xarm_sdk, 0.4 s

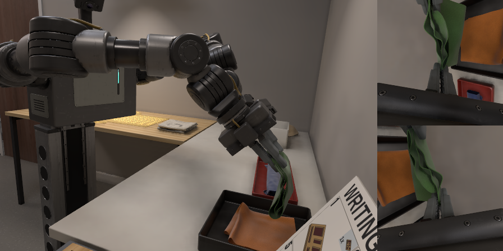R 800 -68 983, 66 29 -69, 68 16 72, 5. L 766 37 979, 73 -7 -68, -67 11 -73, 4. Base. Camera 919 -576 1161, -55 81 -22, 82 57 5
right.set_servo_cartesian([800.1, -68.3, 983.1, 134.1, -5.4, 108.4])
right.set_gripper_position(41)
left.set_servo_cartesian([765.8, 36.5, 979.5, -133.1, 1.9, -97.3])
left.set_gripper_position(31)
base.move(0.0, 0.0, 0.0)

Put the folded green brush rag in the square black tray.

right.set_servo_cartesian([822.4, -62.8, 966.7, 131.3, -5.1, 108.3])
right.set_gripper_position(18)
left.set_servo_cartesian([784.1, 40.1, 964.8, -130.5, 3.0, -97.3])
left.set_gripper_position(2)
base.move(0.2, 0.0, 0.0)
